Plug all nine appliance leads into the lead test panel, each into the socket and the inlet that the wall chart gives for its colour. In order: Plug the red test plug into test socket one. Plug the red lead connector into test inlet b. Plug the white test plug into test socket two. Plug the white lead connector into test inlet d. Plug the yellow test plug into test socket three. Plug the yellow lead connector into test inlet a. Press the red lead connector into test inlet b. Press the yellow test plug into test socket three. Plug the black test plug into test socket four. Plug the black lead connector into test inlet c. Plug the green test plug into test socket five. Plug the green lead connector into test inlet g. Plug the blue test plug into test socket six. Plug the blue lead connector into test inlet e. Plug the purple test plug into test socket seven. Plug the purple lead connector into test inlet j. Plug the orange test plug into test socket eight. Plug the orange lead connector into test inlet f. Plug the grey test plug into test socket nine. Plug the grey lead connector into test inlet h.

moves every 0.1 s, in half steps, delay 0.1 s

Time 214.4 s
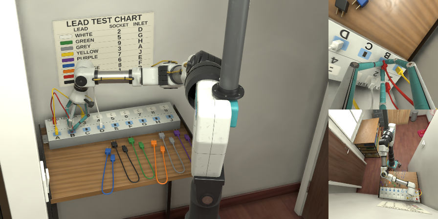C533 R411806667478597494407477471012t500493697i512505699m485506699e517726651

R502516498t500518492
R502520498t500517493
R502524498m535483484
R502526500i465484483m535484484
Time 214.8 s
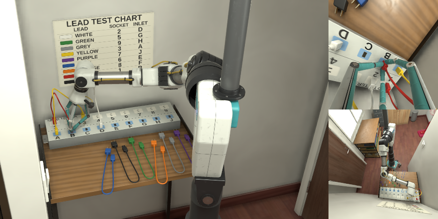C533 R411807667477597494407476471010t500495695i512504698m486506698e517726651

hold
Rt500517493i466483483m533483484
R502512500
R502504500
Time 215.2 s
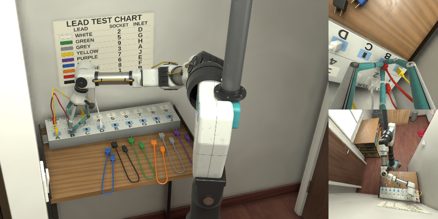C533 R411807667477597494407476471009t500495695i512504698m486506698e517727650

R502496500
R502492500
R502492500500500498500
hold
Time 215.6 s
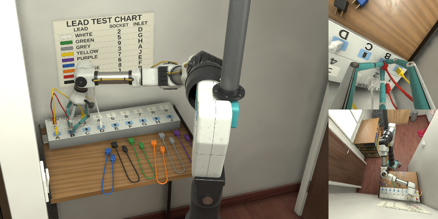C533 R411807667478597494407477471009t500495695i512504699m486505698e517726651

R502496500
R502498500
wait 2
Rt500513495i474488489m526488490
Rt500504498i491496497m509496497
Rt500499500i501500500m499500500
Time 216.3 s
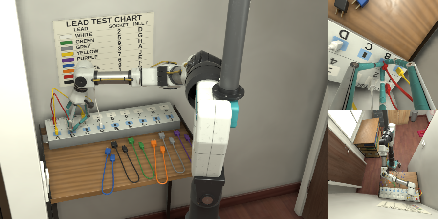C533 R411807667478597494407477471011t500494695i513505699m485506698e517726651

Rt500499500i501500500m499500500
Rt500499500i501500500m499501500
Rt500498500i501501500m498501500
Rt500492501i504504500m495503500
Rt500483503i510509500m490507501
Rt500484503i508508500m493507501
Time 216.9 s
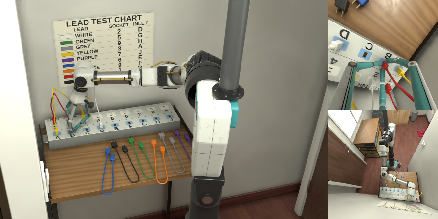C533 R411807668478597494407477471023t500487696i518508699m481508698e517726651

Rt500490502m497504501
Rt500496501
Rt500496501m500501500
Rt500496501
R504494498t500496501
R506490498t500496501
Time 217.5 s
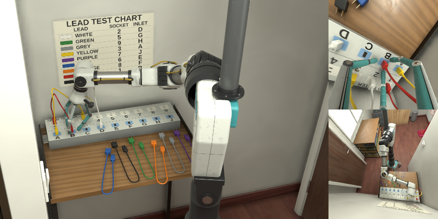C533 R411807667478597494407477471043t500474699i525514699m476514699e517726651

R508480498t500496501
R510470496t500498500
R512450496t500501500
R514434494
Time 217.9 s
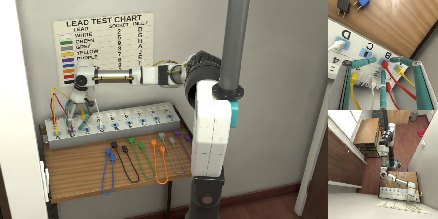C533 R412805668478597494407477471046t500469700i525514699m475514699e518725652

R518406496t500502500
R524386493
R530370493
R536366491
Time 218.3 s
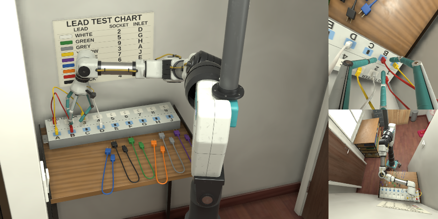C533 R414792667478597494407477471044t500471700i525514699m475514699e522720656

R536366493e529430535
R534368495
R530370497
R526372495
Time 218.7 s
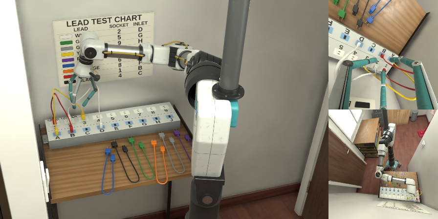C533 R419770667478597494407477471044t500472700i525514699m475514699e527708662

R522392495
R516418494
R512452494
R506476496
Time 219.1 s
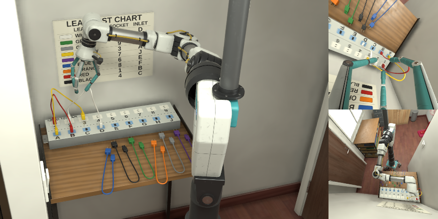C533 R423752666478597494407477471044t500472700i525514699m475514699e530700665

R504490498
hold
hold
B499499499
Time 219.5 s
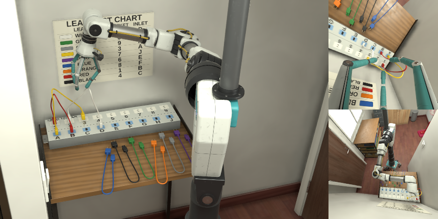C533 R424749666478597494407477471044t500472700i525514699m475514699e530699665

B490497494
B476495485
B463493477
B461492474
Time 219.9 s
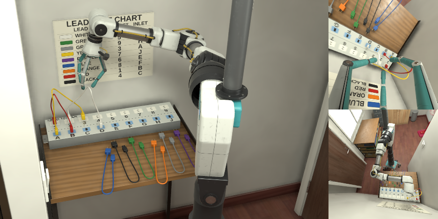C533 R433750670479598494406478473044t500472700i525514699m475514699e537698667

B468493479
B484497489
hold
hold
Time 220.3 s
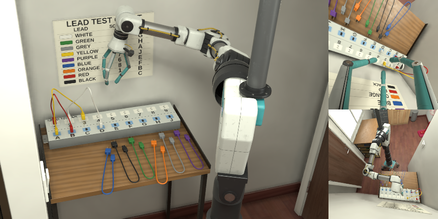C533 R453749679477597495405477478044t500472700i525514699m475514699e557699669

hold
hold
hold
hold
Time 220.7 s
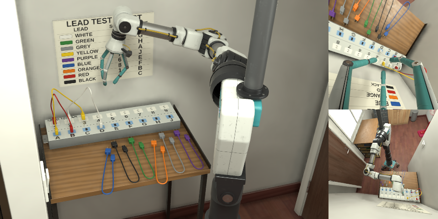C533 R452749677478597495405477478044t500472700i525514699m475514699e557699669

hold
hold
hold
hold
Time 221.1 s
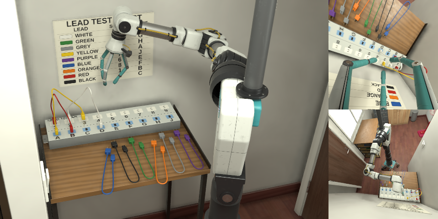C533 R452749678478597495405477478044t500472700i525514699m475514699e557699669

hold
R498518512500498504500t500502499i499500500m501499500
R495540528502496508500t500509498i490495498m510494498
R487568548502494514500t500502500i498499500m502499500
R481584560504492516500t500505499i494496498m506496498
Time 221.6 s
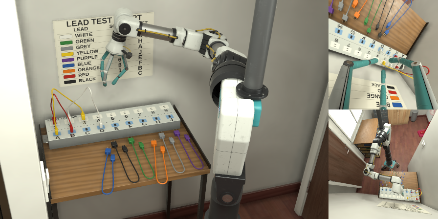C533 R451753680476597495406475476032t500477699i520512698m481511698e558699669

R477594565504492518500t500497501i503501501m497502501
R475600561504492516500
R471604551504492514500
R465608537504494512500
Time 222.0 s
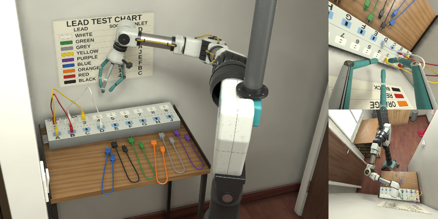C533 R446769691467594495410467472037t500475700i521512699m479512699e558705667

R455608523
R446604511
R440592501
R438578493
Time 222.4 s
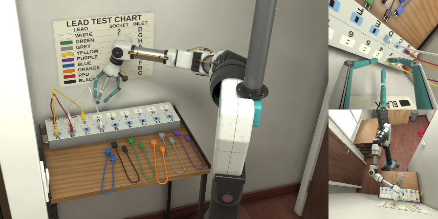C533 R438787696464593495412464469037t500475700i522512699m479513699e551716662

R444558489
R456542485
R472522489
hold
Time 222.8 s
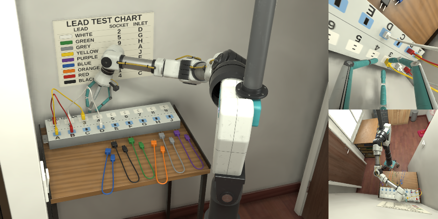C533 R428798694464593495412464469037t500475700i522512699m479513699e538723656

hold
hold
R504496496
hold
hold
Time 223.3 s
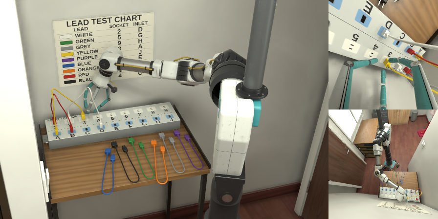C533 R427798694463593496412464469037t500475700i522512699m479513699e536723655

R494506498t500499500i501501500m499501500
R482516496
R472528493
R466534493
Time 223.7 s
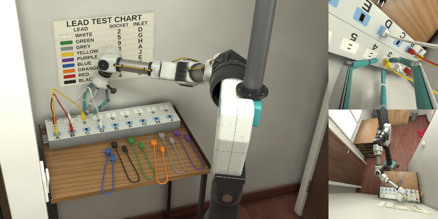C533 R426800694463593495412464469039t500474700i523513699m478513699e535724654

R474534491
R484526492
hold
R500504494
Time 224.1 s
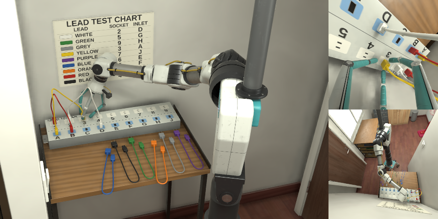C533 R421806693464593495412464469039t500475699i523513699m478513699e527725650

hold
hold
Rt500505500i495497500m504497500
Rt500510500i490494500m509494500
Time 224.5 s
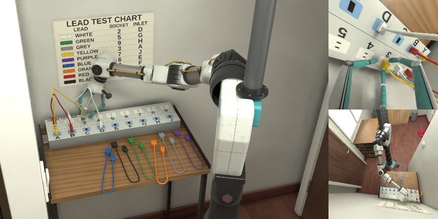C533 R421806693464593496412464469039t500475699i523513699m478513699e527725649

Rt500511500i490494500m510494500
Rt500501500i497498499m503498499
Rt500505497i488494495m513493495
Rt500514493i476487488m525487488
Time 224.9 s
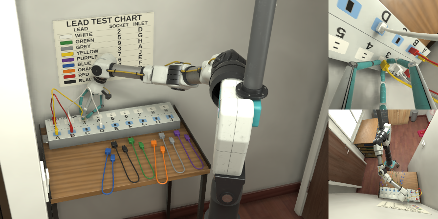C533 R421807693463593496412464469024t500484699i517509700m482509700e527726649

Rt500521491i468483485m533483484
hold
Rt500512495i469486486
Rm533486485
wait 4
R506498500
R506504500i468487485
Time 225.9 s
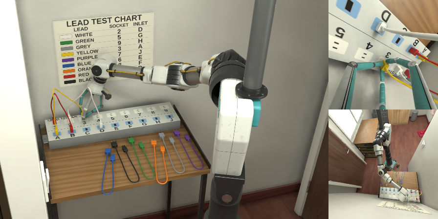C533 R420807693463593496412464469014t500493694i515506698m483506698e527726649

R506510500
R506514500t500511496
R506520500m533486485
R506524498
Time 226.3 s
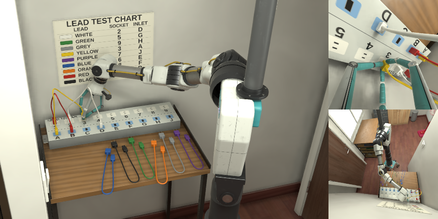C533 R420807693463593496412463469014t500494694i515506698m483506698e526726649

R504526498
Rt500509497
R504516498t500511496i470484487m531484486
R506506498
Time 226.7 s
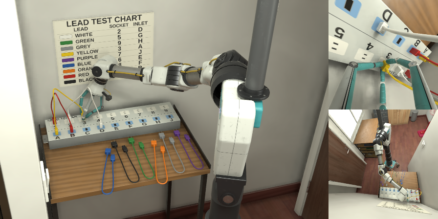C533 R420808693462592496412463469014t500495694i515507697m484507698e525726648

R506500498
R506496498
R506494498
R506494498
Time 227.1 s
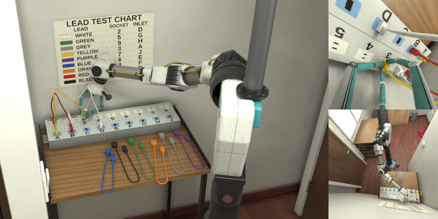C533 R420808693463593495412463469014t500494694i515506697m484506698e526726648

R506496498
R506498500
R506500500
hold
hold
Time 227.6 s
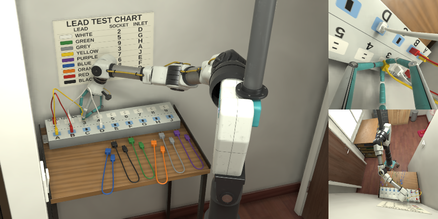C533 R420808693463593495412464469014t500494694i515506697m484506698e526726648

hold
Rt500506497i484493494m516493494
Rt500500501i500500501m500500501
Rt500499500i501500500m499500500
Rt500498500i501500500m499500500
Rt500497500i501500499m499501499
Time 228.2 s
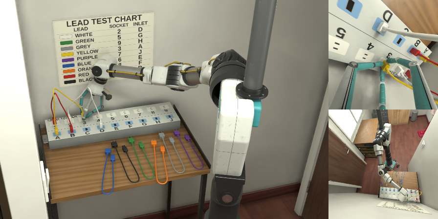C533 R421808693463593496412464469017t500493694i518508698m482507699e526726648

Rt500497500i501501499m498501499
Rm498501500
Rm499500500
R504492498
R504490498m501500500
R506482498
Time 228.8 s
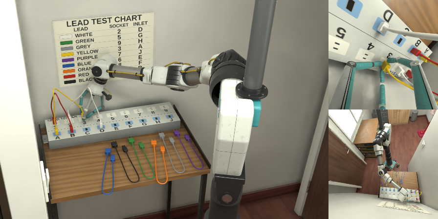C533 R421808693463593496412464469022t500490694i519508697m480508698e526726648

R508472496
R516460498
R528446499
R546438505508488504500t500495502i500501501m499501501
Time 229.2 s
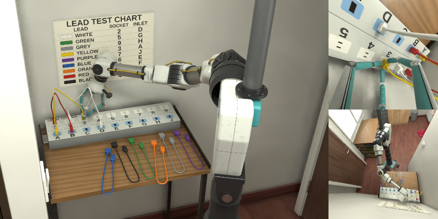C533 R422805693463593496412464469022t500490694i519509697m481508698e528725650

R566434506526468509500t500491504i500502502m499503501
R580444502542448513500t500490504i501502502m499503501
R586454492554436513500t500493503i501502501
R580466482558432511500t500496501m499501500
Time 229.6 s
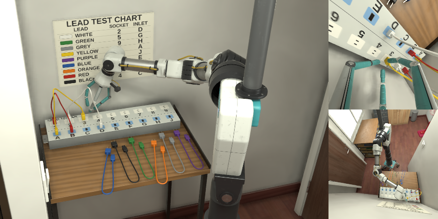C533 R430795695460592502419465454030t500481698i520511699m480510699e545722658

R571478472560432509500
R561488463562432505500t500499500m500501500
R557498457564434503500t500499500
R551506449564436499500
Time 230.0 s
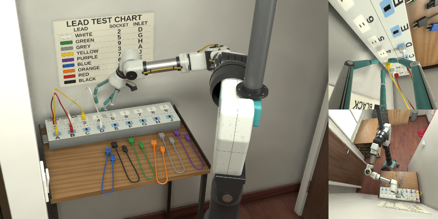C533 R442791694452586516445484418034t500477699i520512699m479511699e566711665

R549514445566438496500
R545520439566440494500
R545528435568442492500
R542534429570444488500
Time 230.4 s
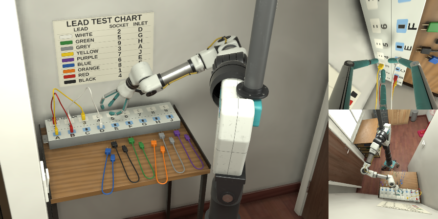C533 R450792687445578529478519404034t500476699i520512699m480512699e576703667

R538540423572446486500
R532544419574448484500
R526554415574452482500
R520560416574454480500
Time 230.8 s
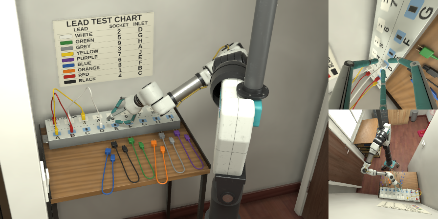C533 R456798676439569540510556418034t500476699i520512699m480512699e581711664

R514568416572458478500
R508566424562466479500
R505562438546476485500
R503546458528486491500
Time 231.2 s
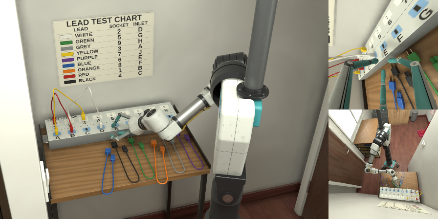C533 R458808664436557550534581452034t500476699i520512699m480512699e580727656

R501528478
hold
hold
hold
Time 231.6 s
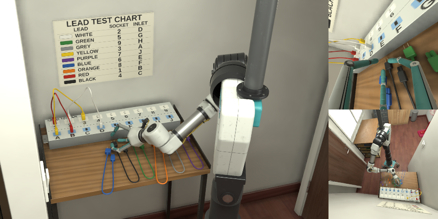C533 R458814659434553553540585465034t500476699i520512699m480512699e579734651

hold
R498510500500502500500t500497500i503502500m497502500
R494522502500504500500
R494526500i502501500
R496518500
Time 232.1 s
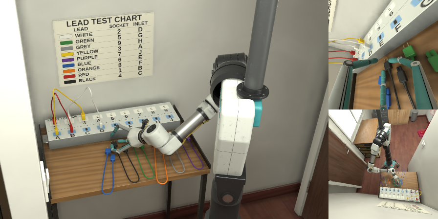C533 R458816659435554554540584464040t500474699i523513699m477513699e579736650

R498508500
hold
Rm500501501
Ri500502500
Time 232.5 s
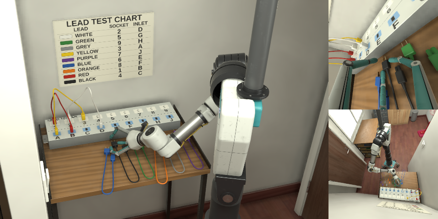C533 R457818659435553554539584464040t500473699i523512699m477512699e578738648

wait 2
R500500500t500505500i495499500m505498500
R500502502t500510500i490496500m510496500
Rt500511500i490496500m510495500
Rt500500499i498500500m503499499
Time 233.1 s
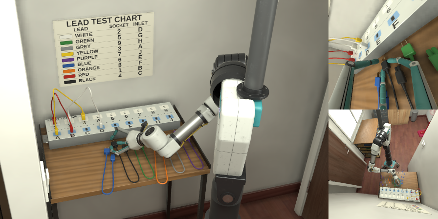C533 R457819660435554554540584464027t500481699i519509700m482509700e578738648

R502496498t500502498i491497496m510496496
R504492496t500508496i483492493m518492492
R504482494t500514495i478489491m523489491
R506468492
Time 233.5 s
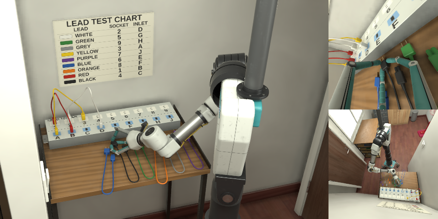C533 R457818660435554554539584464019t500489696i518505698m484505698e578738648

R512448480500504500500t500505498i478494492
R519430466500510500500
R523428457492522506500
R523440455484534514500m521493492
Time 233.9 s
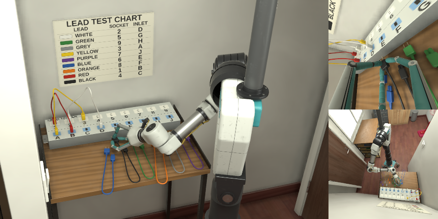C533 R459810657437554556538584462017t500490695i518504698m484504698e579735650

R521456460474542521500
R519468466469546525500
R515472474465546527500i477495492
R514476482463544529500
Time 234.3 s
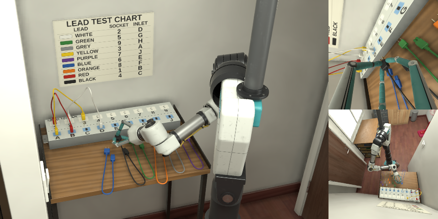C533 R463803651444556561518580443017t500490695i518504698m484504698e581740646

R510478490463544531500t500504499
R510480494463542531500
R506480500463542531500
R504480504463542531500
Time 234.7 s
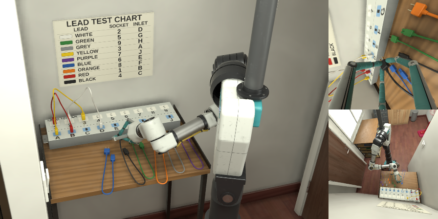C533 R466801650450561561489566426017t500490695i518504698m484504698e584746639

R502480510461540531500m521494492
R500480514461540533500
R497478522459538533500
R493478526457536533500
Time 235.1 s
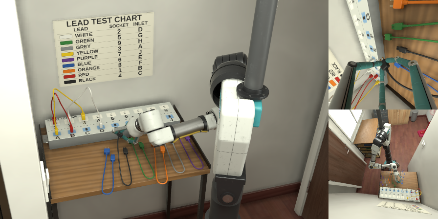C533 R466798651452566558461544419017t500490695i518504698m485504698e587750634

R487478532455534531500
R483476538455532531500i477496492
R477476547453532529500
R475474555451530529500
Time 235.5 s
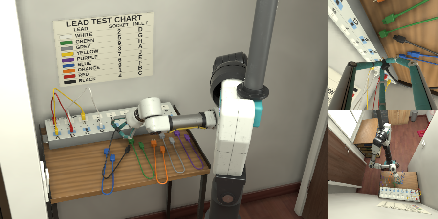C533 R464796656451572549440513421017t500491695i518505698m485504698e588752630

R471474565449528527500
R470474575447526523500i476495492
R464476583446524519500e461490529
R456476589444522517500e445486537
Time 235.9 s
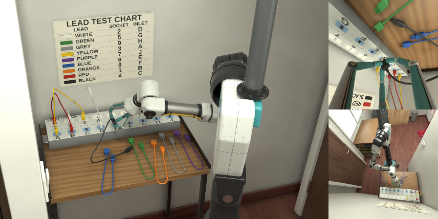C533 R458793666447577535428482433016t500491695i518505698m485504698e586753630

R448480591446520513500t500503499
R444484593448518509500m522494492
R442492591452516505500i476496492
R440500589456514501500
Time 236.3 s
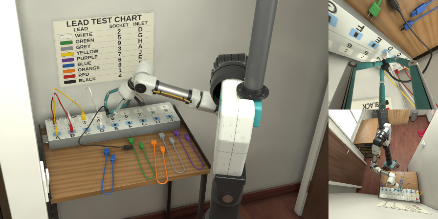C533 R449791681445582517424459450016t500491695i518505698m485504698e576750637

R442510585464510499500
R446520579472504497500m522495492
R459530561484502498500
R471534543
